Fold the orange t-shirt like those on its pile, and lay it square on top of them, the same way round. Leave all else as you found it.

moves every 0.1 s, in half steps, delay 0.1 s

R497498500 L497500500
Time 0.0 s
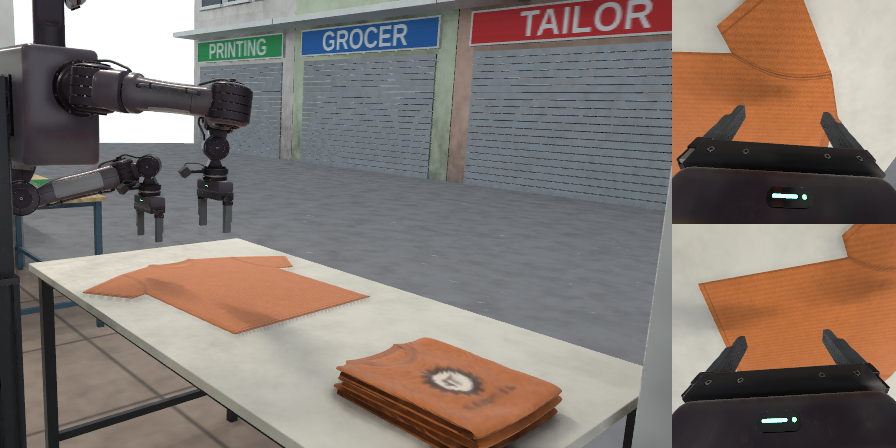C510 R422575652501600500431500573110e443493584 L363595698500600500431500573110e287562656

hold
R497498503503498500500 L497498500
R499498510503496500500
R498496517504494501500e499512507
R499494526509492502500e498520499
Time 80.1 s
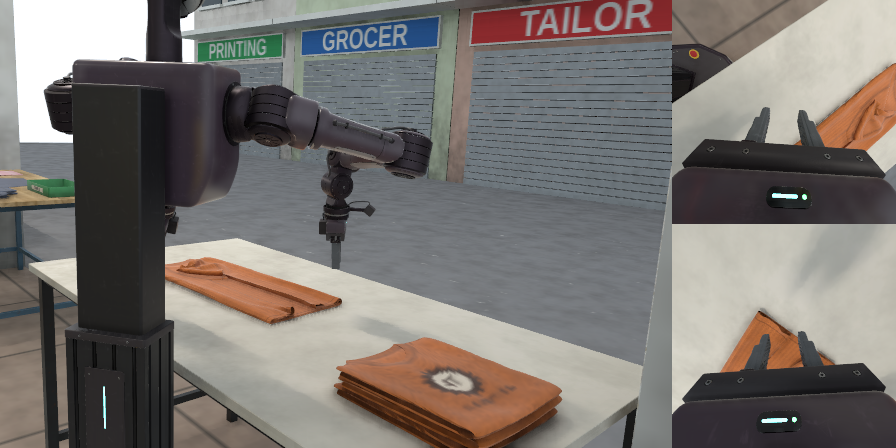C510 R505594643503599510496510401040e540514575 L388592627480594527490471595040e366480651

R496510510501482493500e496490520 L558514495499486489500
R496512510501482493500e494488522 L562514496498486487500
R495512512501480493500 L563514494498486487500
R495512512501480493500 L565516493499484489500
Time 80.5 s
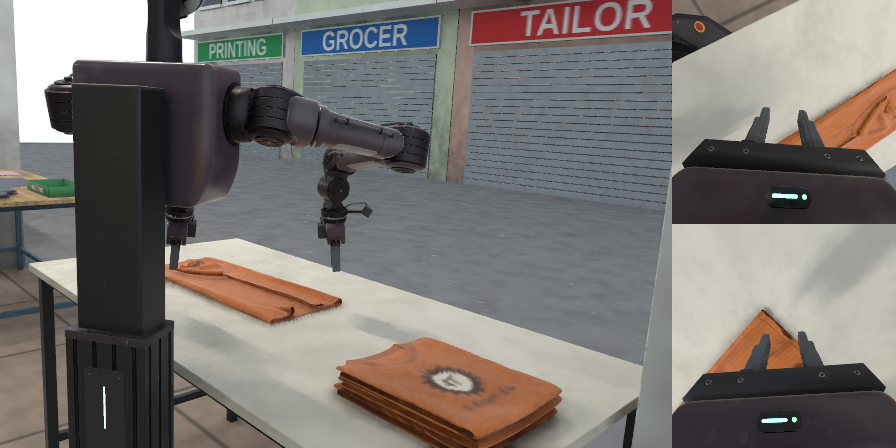C510 R505597646507599511512510401040e539512579 L403595626485596523477474594040e372484651

R496514510501480493500 L568520492498484487500
R496516510501478493500 L572520494498484487500e532524496
R495516512501478493500 L572520494498484487500e535520493
R495516512501480493500 L571520495498484487500
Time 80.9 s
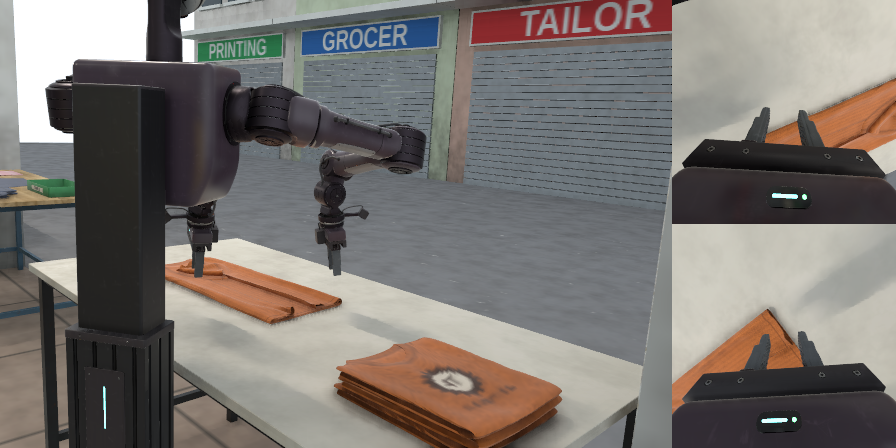C510 R505600648510599512526510404040e538513582 L416599625490598520465478591040e379489650

R495516512501480493500 L569522497499484486500
R497516513502478491500 L568522498499484486500
R497518513501478490500 L566522497498484487500
R496518510499480492500 L566520497498484487500
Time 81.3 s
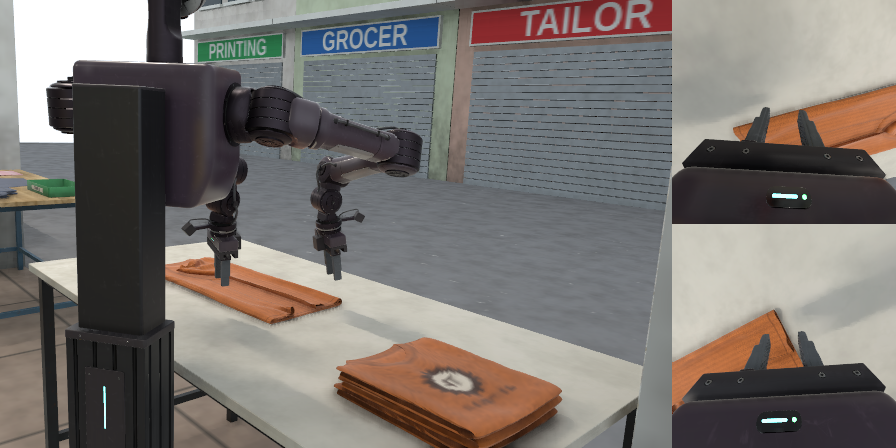C510 R504604651513598515542508409040e536515585 L433604624497598518452483586040e386496648

R496518510501480493500 L566520497498484487500e520548489
R496518510501480493500 L563520494499486489500e514556491
R495518509501482493500 L559520493499486489500e511562488
R493518508501484493500 L555520495499486489500e512552486
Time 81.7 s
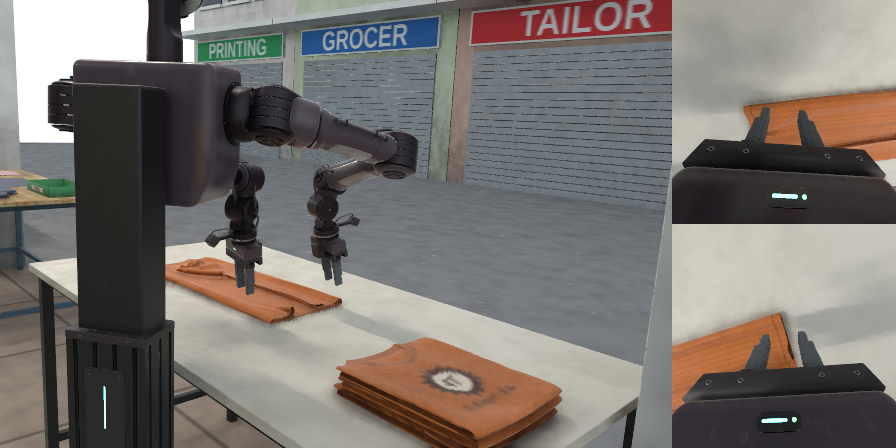C510 R504609654516597517556505417040e535516588 L448609624504599516440490580040e391505646

R496516507501484496500 L551518496498488490500e510550485
R498514509501484496500 L548516497498490490500e512544484
R498512509501486496500 L545516497499490492500e513538482
R495510506501488496500 L541514496499490492500e510538482
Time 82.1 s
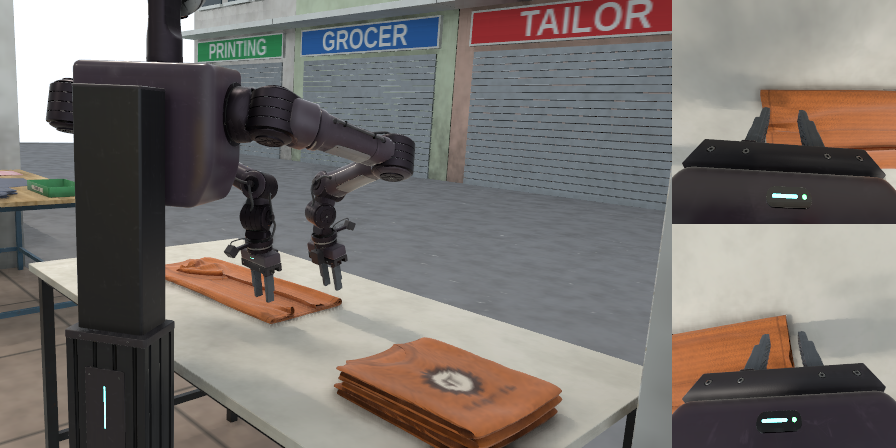C510 R504614657518596520568502426040e533518589 L462614623510598515431496573040e394517643

R496510505501490496500 L532512496501492493500e504540483
L517506496501496496500
hold
L498500499
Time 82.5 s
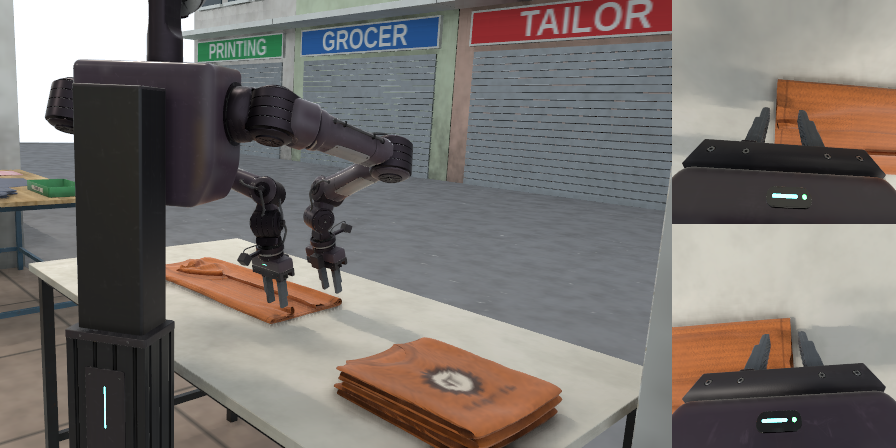C510 R503616658519596522573501431040e533518590 L469617622513598515427499569040e395524639

hold
R498500499
R498508499 L496506499
R498516499 L497514500
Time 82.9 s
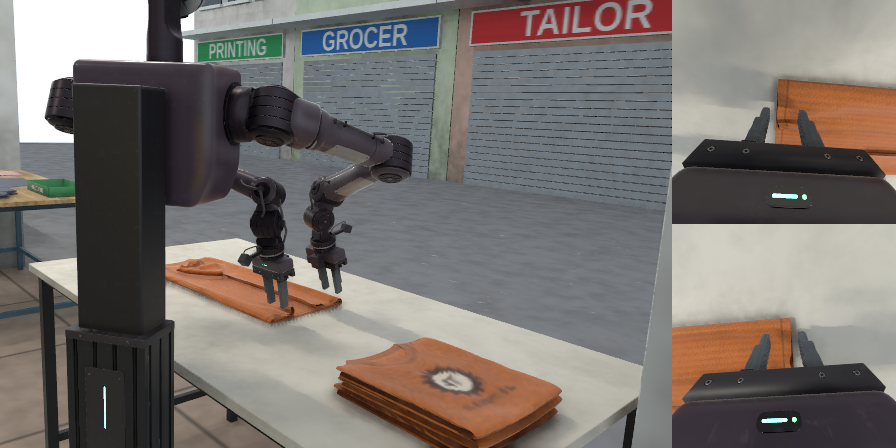C510 R503616658519596522573501431040e533518590 L470617622514598515427500569040e395524639

R497520500 L497522500
R496522499 L497524497e497522492
R496520499 L496522499e494526492
R496516499 L497516500e494522492
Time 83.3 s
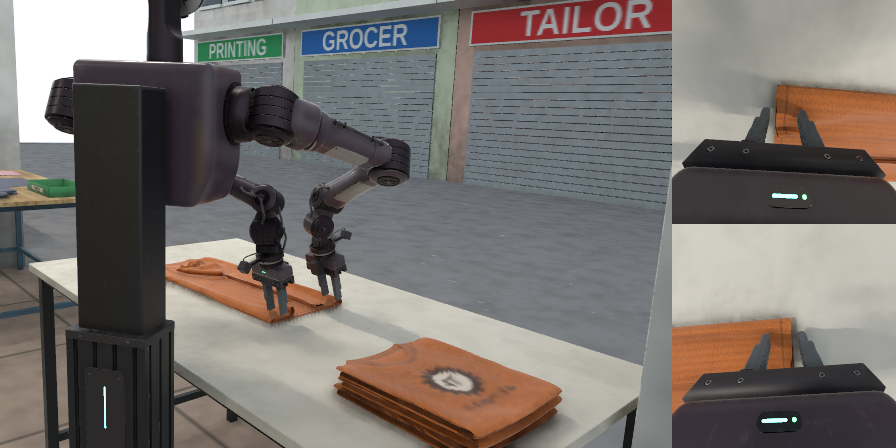C510 R503621658519596521573501431040e532520591 L469623622513598515427499569040e395527638

R498508499 L498508499
R498502499 L498502499
hold
hold
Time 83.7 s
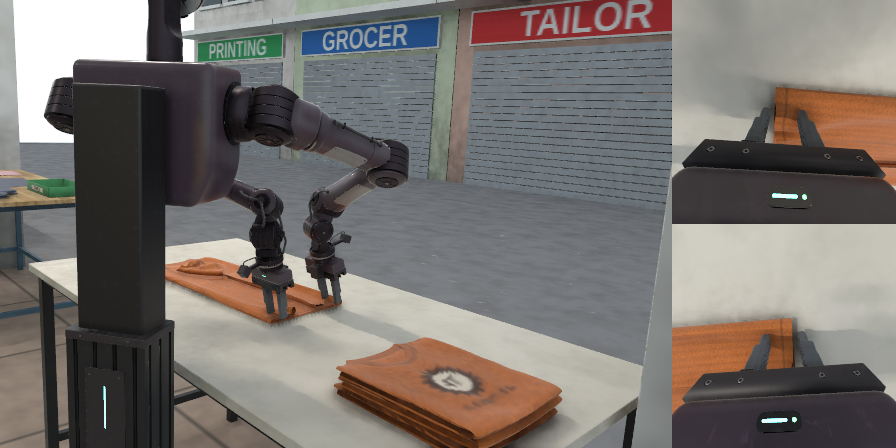C510 R503623658519596522573501431040e531521591 L469624622514598515427499569040e394530637

hold
R497500497 L497500497
R497502497 L497504497
R498504499 L498504499
R498504499 L498504499
R498504499 L498504499
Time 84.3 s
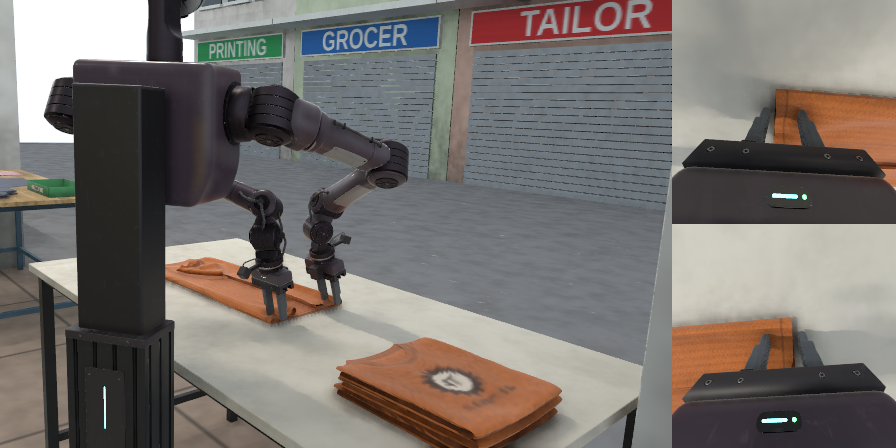C510 R503624658519596522573501431040e531522591 L469625622514598515427499569040e394530637

R498504499 L497504500
R498504499 L497504500
R497504497 L497504497
R497504497 L497504497
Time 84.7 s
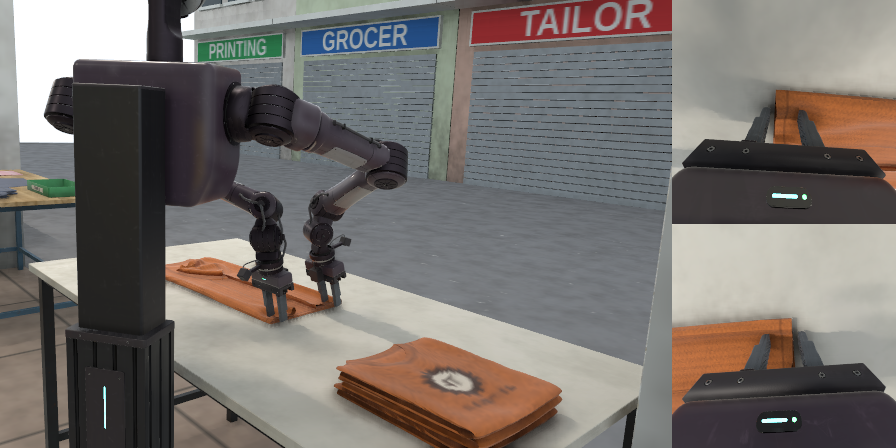C510 R503625658519596522573501431040e530522591 L469626622514598515427499569040e394531636

R498504499500500500496 L497504497500500500496
R497504500 L496504499
R494504500498500499492 L494504500498500499491
R493504502 L493504502
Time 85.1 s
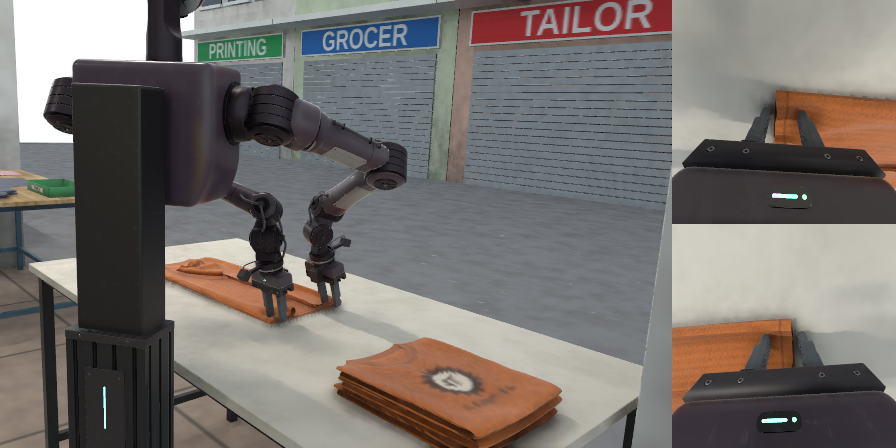C510 R503626658519596522573501431039e530523592 L469627622513598516427499569040e394531636

R496504502498498499491 L496504502498500499495
R497504500 L495504503
R497504500500500500495 L495504503500500500495
R497504500 L495502503
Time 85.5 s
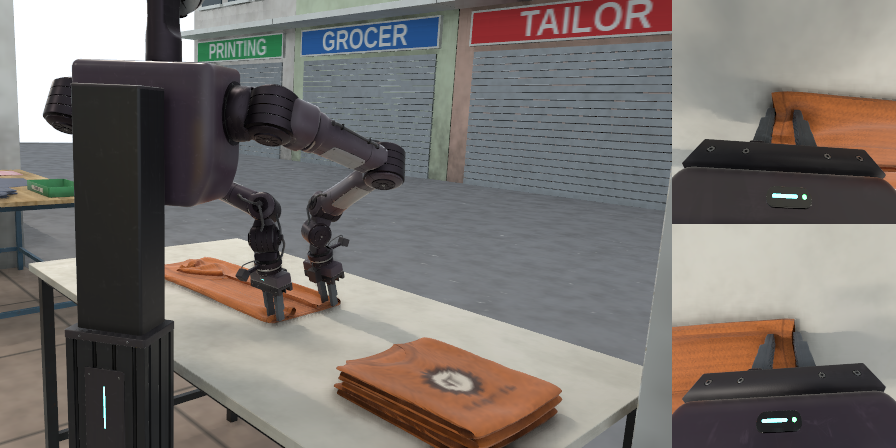C510 R502626659519596522573501432026e529523593 L468627623514598515427500569026e393531637

R497504500498500499495 L493504502500500500496
R494504500 L492504503
R494504500498500499496 L495504503498500499495
R496504502 L493504505
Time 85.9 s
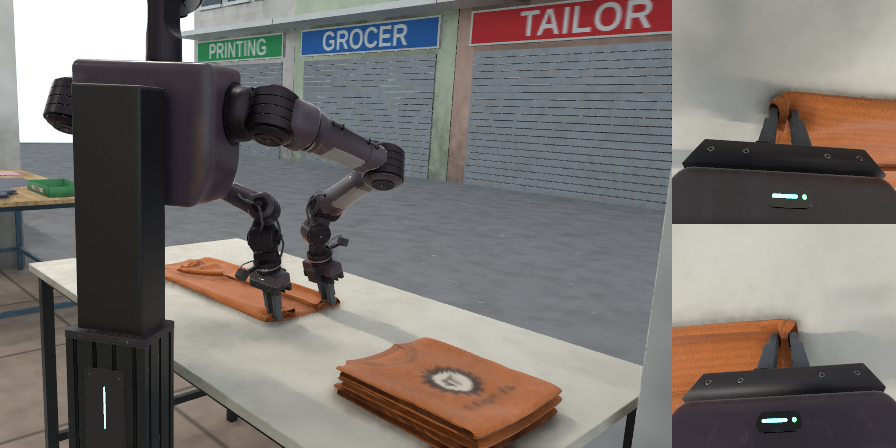C510 R501626660519596522573501432016e529523593 L468627624514598515427499569017e393531637

R496502502500500500497 L495504503500498500497
R494504500 L495504503
R494504500500500500497 L495504503500500500497
R494504500 L493504505
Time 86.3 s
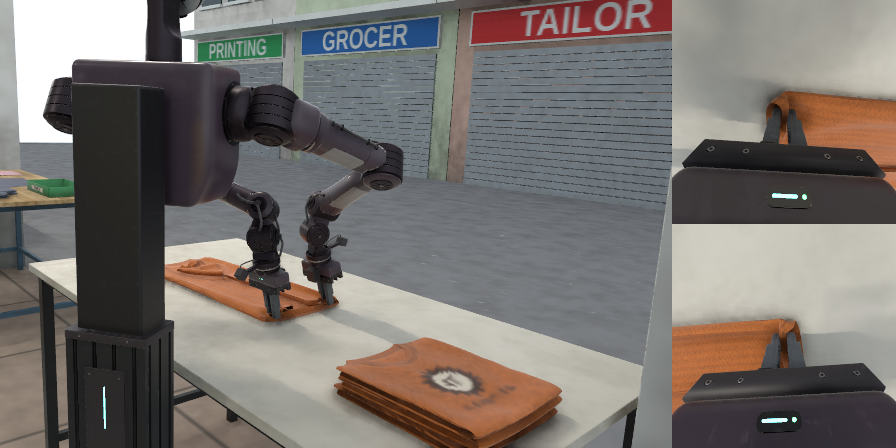C510 R501626661519596522573501432010e528523594 L467627624513598515427499568010e392531638

R496504502 L492504503
R495504503 L492504503
R493502502 L493504505
hold
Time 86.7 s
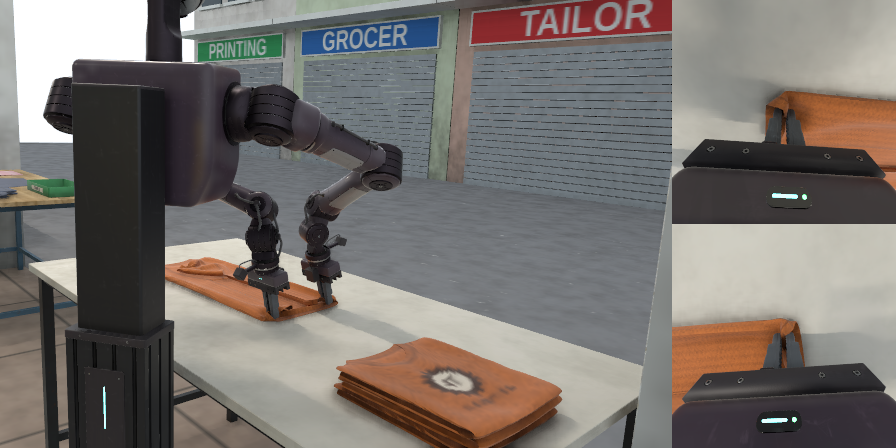C510 R500626661519596522573501432006e528524595 L466627625514598515427500568006e391531638

R497504500
hold
hold
hold
R497494500498502499500 L490492502
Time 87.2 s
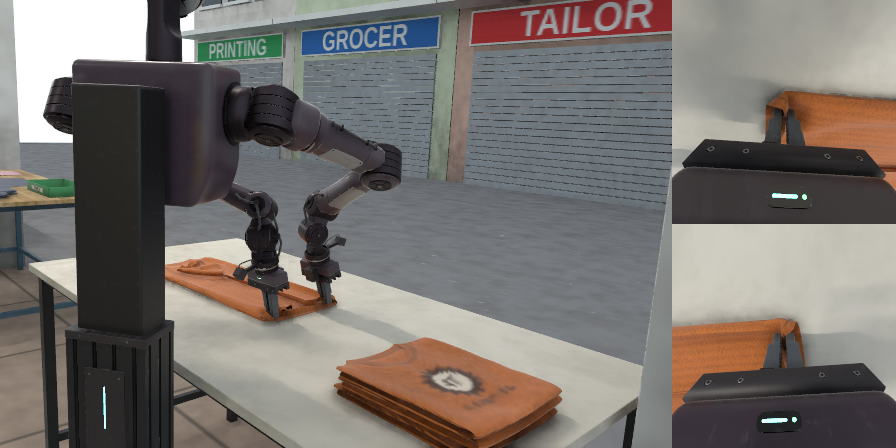C510 R500626662519596522573501432006e528524595 L466627625514598515427500568006e391530638

R497484503 L487482502
R493474508 L489474506
R489466506 L488468505
R488462505 L486462507
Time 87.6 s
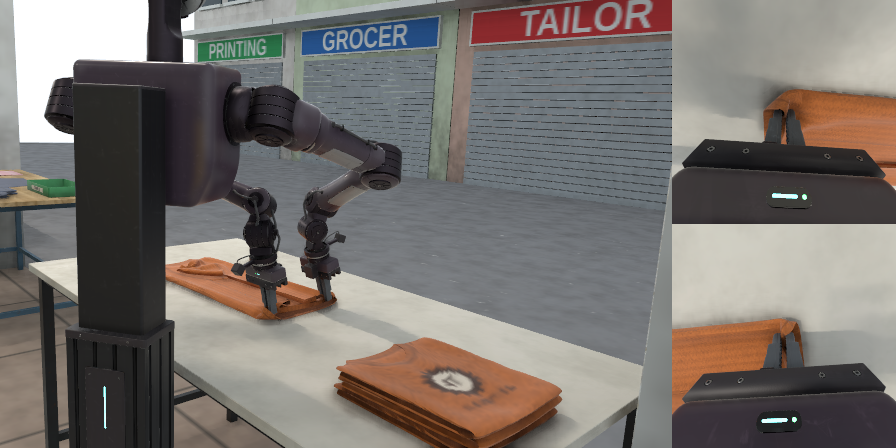C510 R499623663520596521573500431006e527523596 L465623626514598515427500568006e389529640

R488460508 L485460508
R488460511 L486460509
R485460511 L487460512
R484460512 L484460512e484476515
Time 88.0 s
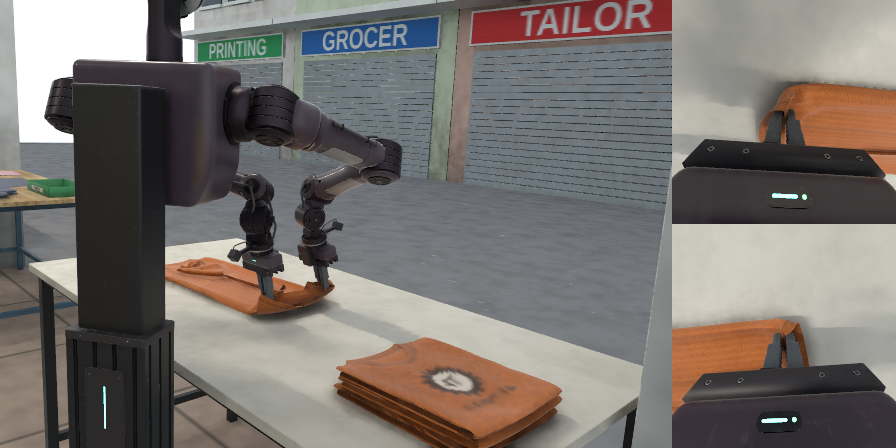C510 R497615665520596521573500431006e527520597 L462615628514598515427500568006e386526643

R483460514 L481460515e484474515
R481462513 L481464513
R480464514 L481468513
R482472511 L484472510e485480511
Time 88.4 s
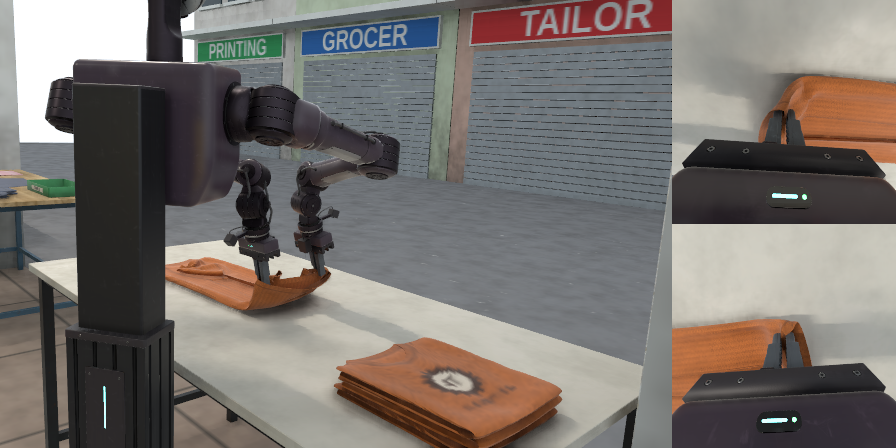C510 R494606668520596521572500431006e526518600 L459607632514598515427500568006e382521646

R486476509 L486478509e491476511
R492486503 L490488505e495484506
hold
hold
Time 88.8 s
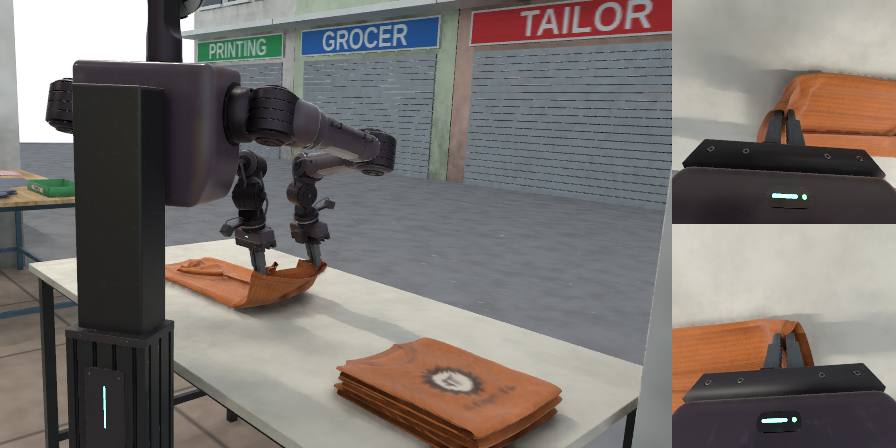C510 R491602670520596521572500431006e524516603 L456602634514598515427500568006e379517648

hold
hold
hold
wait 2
R495482503e495482512 L493484502e498478506
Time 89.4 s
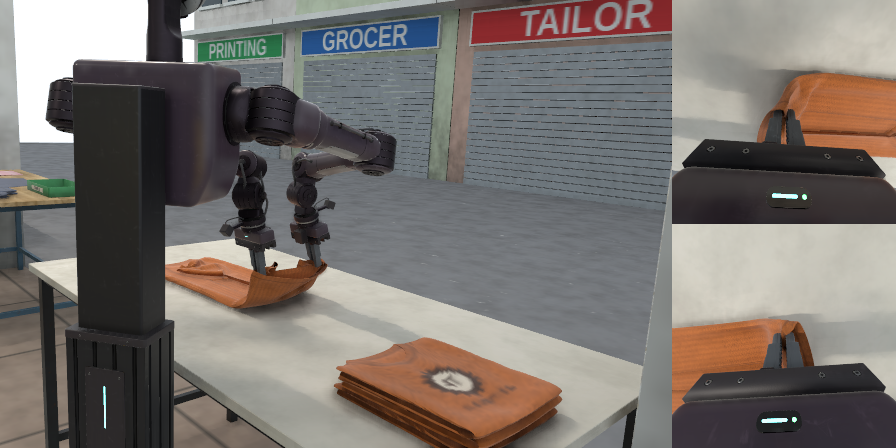C510 R491602670520596521572500431006e524516603 L456602634514598515427500568006e379517648

R490466505e494466519 L489466506e494458510
R486456509500500500500e490460521 L486456509e489458512
R482456508e486462522 L485456511e488456511
R481456513e482460524 L483456514e485448511
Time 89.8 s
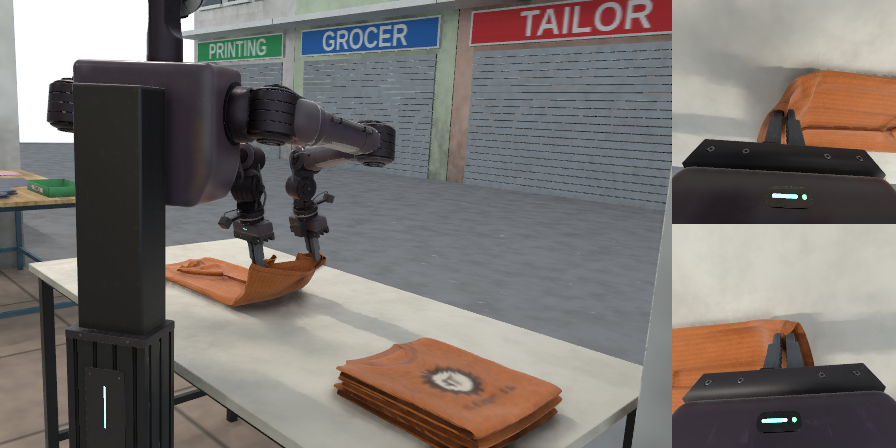C510 R490596672520596521572500431006e524510605 L455596636514598515427500568006e378510650

R480456517e479460524 L480458517e484446510
R480460517e476462524 L480462517e483448507
R480466514e477464523 L480466514e482462506
R481474513e477470520 L481474513
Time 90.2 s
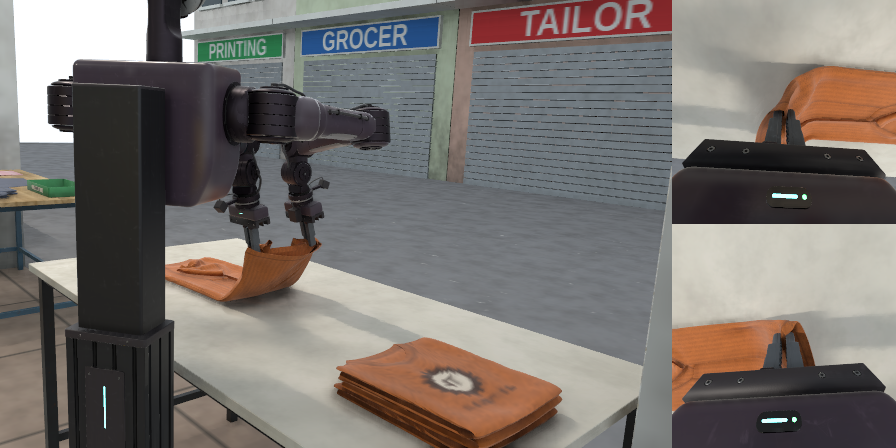C510 R486588675520596521573500431006e520501610 L451588639514598515427500568006e375498652

R484480510e480478517 L485480508
R489488504 L490490505
hold
R498498499
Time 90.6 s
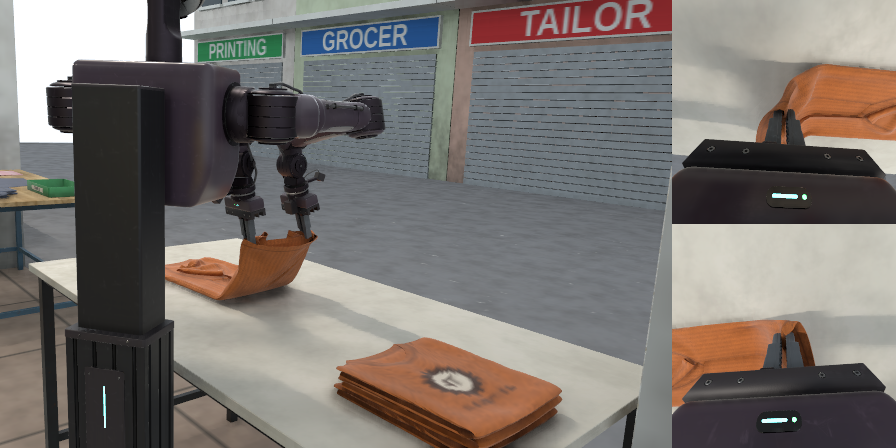C510 R483583678520596521572500431006e517496613 L448583642514598515427500568006e371495652

hold
hold
B502503500
B506510500
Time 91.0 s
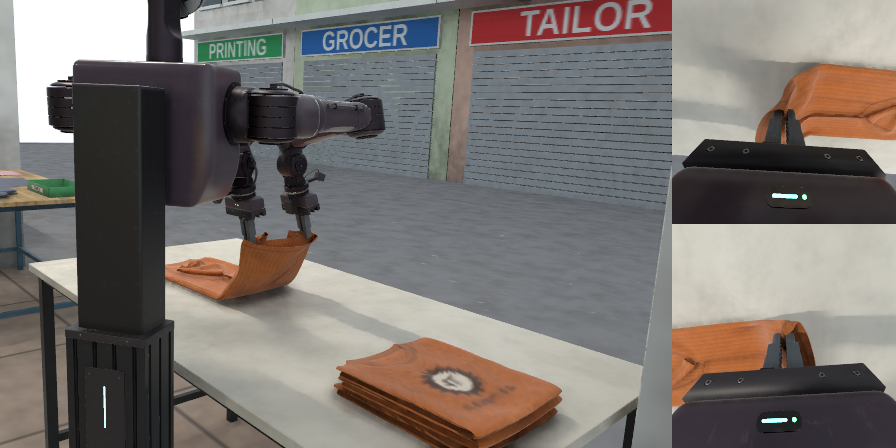C510 R483583678520596521572500431006e517496613 L448583642513598515427500568006e371495652

B511518500
L492500503498500499500 B516526500
B520533500
B524539499
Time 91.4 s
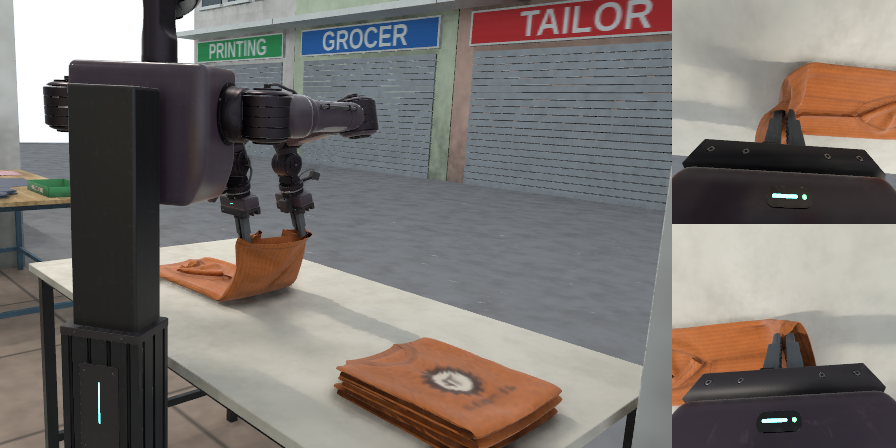C510 R477583684519596521572501431006e510496619 L443583647513598515427499568006e365495658

L497498497 B528545499
B531549500
B533553500
B534556500
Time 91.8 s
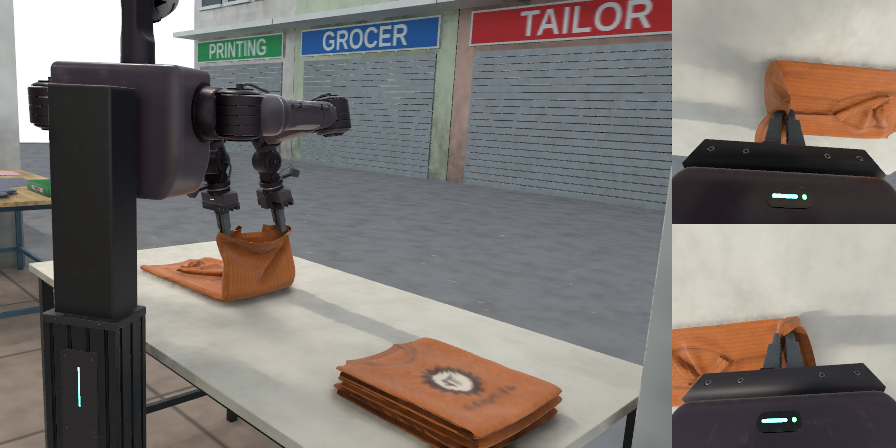C510 R461583700520596521572500431006e494496634 L426583663514598515427500569006e349495674

B535557499
B536557500
B536557500
B534555500
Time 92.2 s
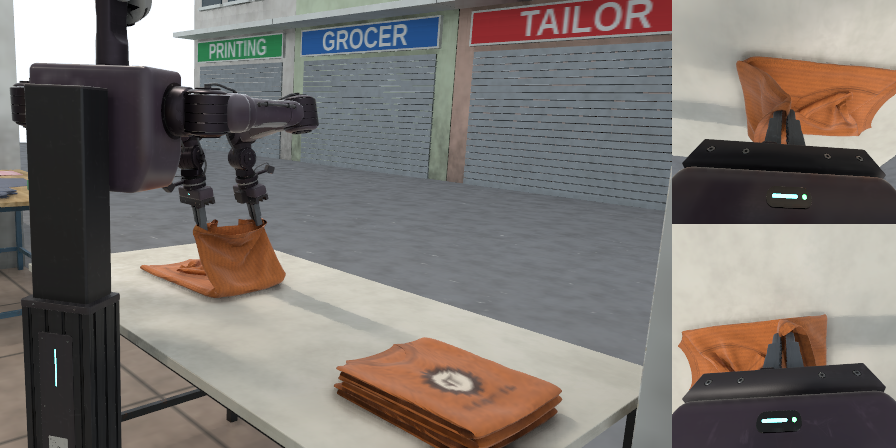C510 R439583720520596521572500431006e474496655 L405583684514598515427500569006e328495695

B532552499
B530548499
B526543500
B522536500
